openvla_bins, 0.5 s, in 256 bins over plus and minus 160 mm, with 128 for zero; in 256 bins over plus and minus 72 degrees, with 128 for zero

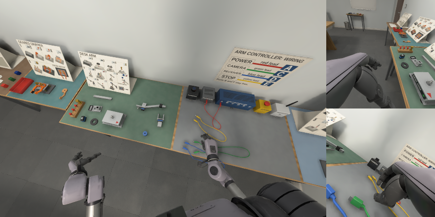R 279 218 769, -2 -12 99, 6 -99 -12, 21, tips 15 29 124, 22 64 125, 5 65 125, -11 40 66, -27 38 60. L -416 260 610, 11 -21 97, 99 -8 -13, 96, tips 15 12 123, 26 -105 124, 5 -106 125, -16 -106 122, -40 -102 103. Base. Head -18 65. Camera 1656, 0 -42 -91

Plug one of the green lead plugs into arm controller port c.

128 128 128 128 128 128 56 128 128 128 128 128 128 128 128 128 128 128 128 128 128 128 128 128 128 128 128 128 255 128 128 128 128 128 128 128 128 128 128 128 128 128 128 128 34 124 141 128 128
